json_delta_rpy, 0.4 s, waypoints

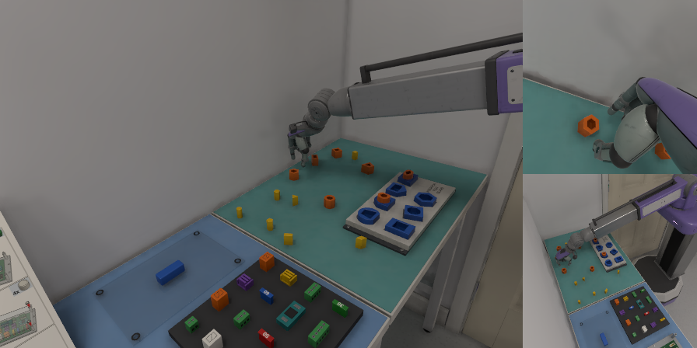R 866 -36 812, 0 0 -100, 93 -36 0, 24, tips 15 18 122, 15 77 123, 6 36 87, -9 31 79, -18 32 70. Base. Camera 280 704 1272, 63 -62 -47, -72 -69 -6

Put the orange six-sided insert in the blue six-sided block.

{"arm": {"position": {"x": 12.1, "y": 7.2, "z": -15.4}, "rotation": {"roll": 0.0, "pitch": 0.1, "yaw": -1.0}, "thumb": {"thumb_x": 0.0, "thumb_y": 0.1, "thumb_z": 0.0}, "index": {"index_x": -0.3, "index_y": -0.9, "index_z": 0.0}, "middle": {"middle_x": -0.2, "middle_y": -0.4, "middle_z": 0.2}, "ring": {"ring_x": 0.0, "ring_y": -0.2, "ring_z": -0.6}, "little": {"little_x": 0.4, "little_y": 0.4, "little_z": 0.2}}, "base": {"forward": 0.0, "left": -0.2, "turn_left": 0.0}}
